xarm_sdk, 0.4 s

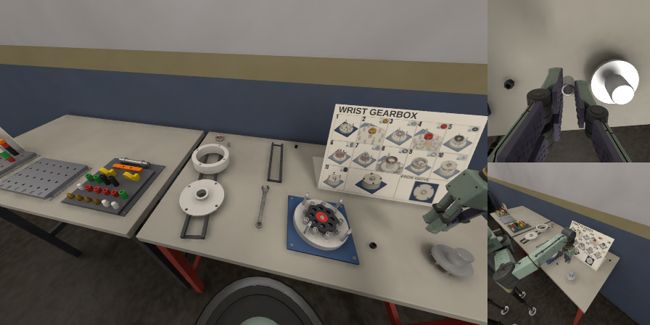R 525 -400 117, 0 -1 -100, -9 -100 1, 11. Base. Head 12 42. Camera 238 17 487, 73 15 -67, 21 -98 0
arm.set_servo_cartesian([525.4, -400.5, 116.6, 179.3, -0.1, -5.3])
arm.set_gripper_position(80)
base.move(0.0, 0.0, 0.0)
head.move(12.0, 42.1)

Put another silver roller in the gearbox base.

arm.set_servo_cartesian([534.8, -277.8, 117.0, 180.0, 0.1, -2.4])
arm.set_gripper_position(2)
base.move(0.1, 0.0, 0.0)
head.move(12.1, 42.1)
